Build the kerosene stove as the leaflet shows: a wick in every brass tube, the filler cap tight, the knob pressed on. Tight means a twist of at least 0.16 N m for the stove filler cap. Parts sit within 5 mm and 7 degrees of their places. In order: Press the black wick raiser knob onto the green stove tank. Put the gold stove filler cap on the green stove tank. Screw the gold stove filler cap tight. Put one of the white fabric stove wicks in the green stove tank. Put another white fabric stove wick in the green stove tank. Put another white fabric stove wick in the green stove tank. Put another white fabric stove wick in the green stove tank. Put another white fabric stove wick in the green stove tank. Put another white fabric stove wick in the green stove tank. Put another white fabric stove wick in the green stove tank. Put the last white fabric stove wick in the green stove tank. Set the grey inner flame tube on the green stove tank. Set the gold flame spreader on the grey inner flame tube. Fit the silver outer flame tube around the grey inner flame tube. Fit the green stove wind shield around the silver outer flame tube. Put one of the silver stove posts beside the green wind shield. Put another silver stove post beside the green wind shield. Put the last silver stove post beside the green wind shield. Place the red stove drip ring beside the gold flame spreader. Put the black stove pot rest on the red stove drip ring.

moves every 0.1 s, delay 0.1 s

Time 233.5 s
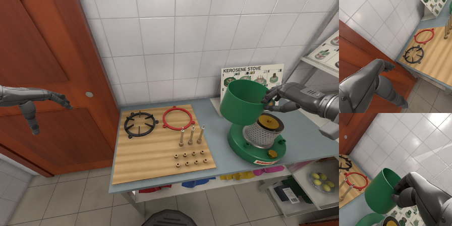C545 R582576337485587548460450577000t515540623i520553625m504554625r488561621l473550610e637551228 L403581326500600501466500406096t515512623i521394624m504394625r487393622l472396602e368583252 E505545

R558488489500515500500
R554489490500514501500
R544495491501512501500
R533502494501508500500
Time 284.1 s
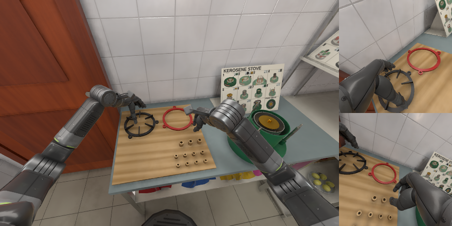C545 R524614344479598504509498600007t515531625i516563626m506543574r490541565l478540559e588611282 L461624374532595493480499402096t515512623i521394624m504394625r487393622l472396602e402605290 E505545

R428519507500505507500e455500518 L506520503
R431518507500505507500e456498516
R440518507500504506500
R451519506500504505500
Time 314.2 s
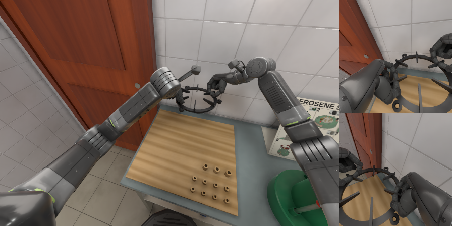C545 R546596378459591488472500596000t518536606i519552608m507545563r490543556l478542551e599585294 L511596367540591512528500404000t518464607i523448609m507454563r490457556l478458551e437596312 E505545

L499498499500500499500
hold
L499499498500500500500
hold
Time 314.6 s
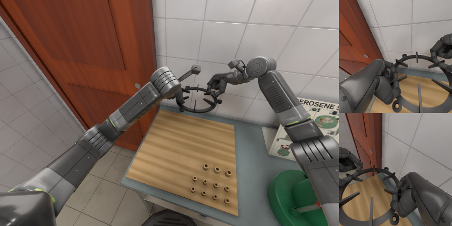C545 R547596378459591488472500596000t518536606i519552608m507545563r490543556l478542551e599584294 L512596367541590512528500404000t518464607i523448609m507454563r490457556l478458551e437596312 E505545

hold
Lt501493497i498508494
hold
R497499499 L497498499
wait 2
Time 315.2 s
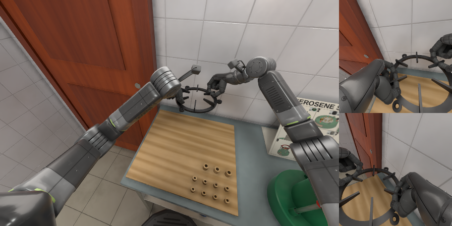C545 R546596378459591488472500596000t518536606i519552608m507545563r490543556l478542551e599585294 L511596367541591512528500404000t519464607i523448609m507454563r490457556l478458551e437596312 E505545

hold
hold
B497497494
B492492483
B486485469
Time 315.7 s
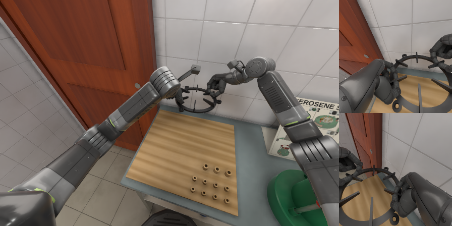C545 R546596378460591488472500596000t518536606i519552608m507545563r490543556l478542551e600585293 L511596367541591512528500404000t519464607i523448609m507454563r490457556l478458551e437596311 E505545

R503497495 B480479456
B474474444
B469470435
B466467428
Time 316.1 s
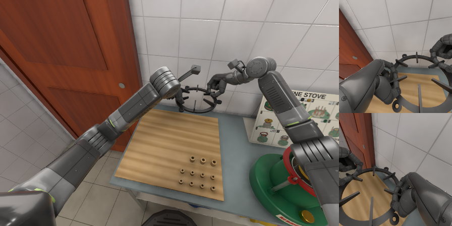C545 R546596377460591488472500596000t518536606i519552608m507545563r490543556l478542551e600585292 L512596366541591512528500404000t519464607i523448609m507454563r490457556l478458551e438596311 E505545

B464465423
L498499499 B462464420
B463465421
B465466425
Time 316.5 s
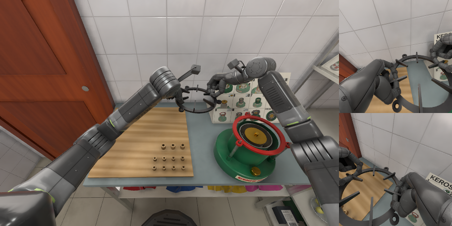C545 R546596377459591488472500596000t518536606i519552608m507545563r490543556l478542551e599585293 L511596367541591512528500404000t519464607i523448609m507454563r490457556l478458551e437596311 E505545

B467468430
B470471437
B476476448
B482481460
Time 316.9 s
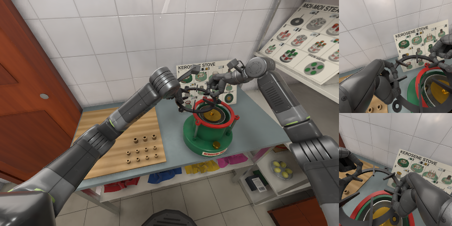C545 R545596378459591488472500596000t518536606i519552608m507545563r490543556l478542551e598585294 L511596367540591512528500404000t519464607i523448609m507454563r490457556l478458551e436596312 E505545

B488487473
B494494487
hold
hold
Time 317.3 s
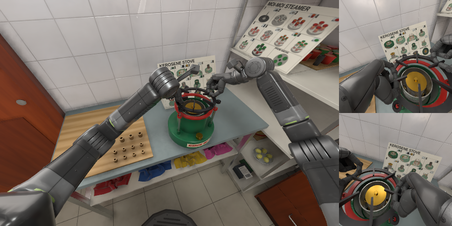C545 R545596378459591488472500596000t518536606i519552608m507545563r490543556l478542551e597585295 L510596368540591512528500404000t519464607i523448609m507454563r490457556l478458551e435596313 E505545

hold
hold
hold
hold
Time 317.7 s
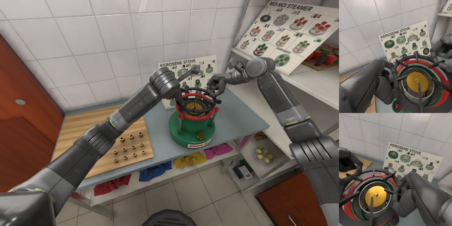C545 R546596378460591488472500596000t518536606i519552608m507545563r490543556l478542551e600585293 L511596367541591512528500404000t519464607i523448609m507454563r490457556l478458551e437596311 E505545

hold
hold
hold
R499499499501500500500 L499499500501500500500
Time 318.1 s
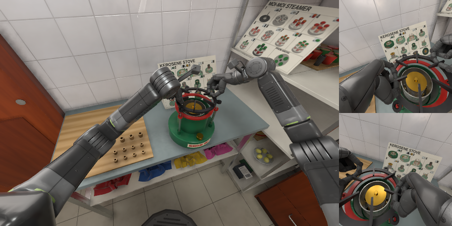C545 R546596378459591488472500596000t518536606i519552608m507545563r490543556l478542551e599585294 L511596367541591512528500404000t519464607i523448609m507454563r490457556l478458551e437596312 E505545

R500499499502500500500 L499500500502501500500e495497501
R500501500503501500500 L499501501503501500500e493497501
R499502501503501501500 L499502502503501501500e493498501
R499503501503501501500 L499503501503501501500
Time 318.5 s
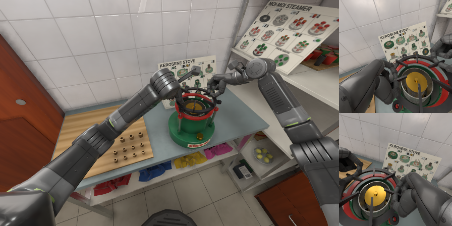C545 R546596378459591490472498596000t518536606i519552608m507545563r490543556l478542551e599585293 L511597368541590513528502404000t519464607i523448609m507454563r490457556l478458551e435595312 E505545

R499502500 L499503501
R499503499 L499503500
R499504499 L499504499
R499505499 L499505498
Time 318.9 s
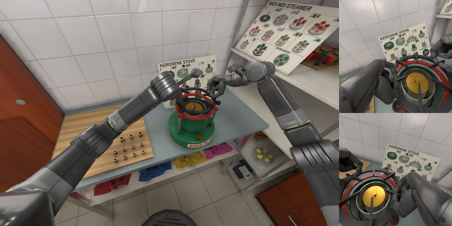C545 R546598379458591493473495596000t518536606i519552608m507545563r490543556l478542551e600587292 L511598369540590515527505404000t519464607i523448609m507454563r490457556l478458551e434596312 E505545

R499505499 L499505498
R499505498 L499505499
R499505498 L499505499
R499504499 L499505499
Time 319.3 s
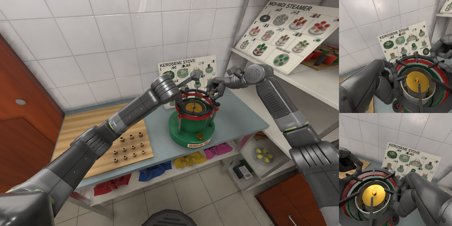C545 R546601379458591493473495596000t518536606i519552608m507545563r490543556l478542551e600588291 L511601369540590515527505404000t519464607i523448609m507454563r490457556l478458551e434597311 E505545

R499504499 L499505499
R499505499 L498505499
R499505499 L498505499
R499505499 L499505498
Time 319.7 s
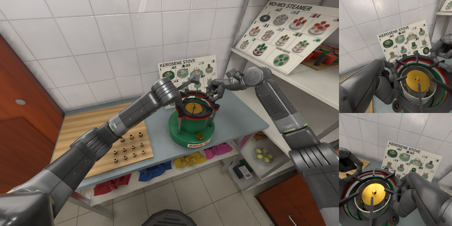C545 R546603379458591493473495596000t518536606i519552608m507545563r490543556l478542551e600589291 L511603369540590515527504404000t519464607i523448609m507454563r490457556l478458551e434598310 E505545

R499505499 L499505499
L499503499
hold
hold
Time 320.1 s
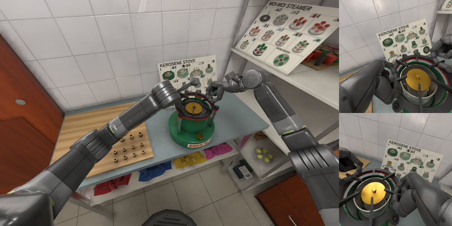C545 R546605379458591493473495596000t518536606i519552608m507545563r490543556l478542551e600590290 L511606369540590515527505404000t519464607i523448609m507454563r490457556l478458551e433599309 E505545

R499500499t500504498i501496498 L499500499t501496498i498505496
Rt500501500i500499500 Lt500499500i499501500
Rt500499500i500501500 Lt500501500i501499500
Rt500498500i500502500 Lt500502500i502498501
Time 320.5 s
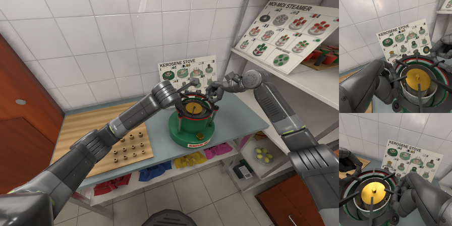C545 R546605379458591493473495596000t518536607i519552609m507545563r490543556l478542551e600590291 L511606369540590515527505404000t519464607i521448609m507454563r490457556l478458551e433599309 E505545

Rt500497500i500502500 Lt500503500i501498500
Rt500497500i499503500 L499499499t500503500i501497500
Rt500493501i499510499m500499503r500498502l500499502 Lt499507501i499490499m500501505r500501504l500501503
Rt499491501i498512499m500499507r500499504 Lt499509501i498488499m500501506
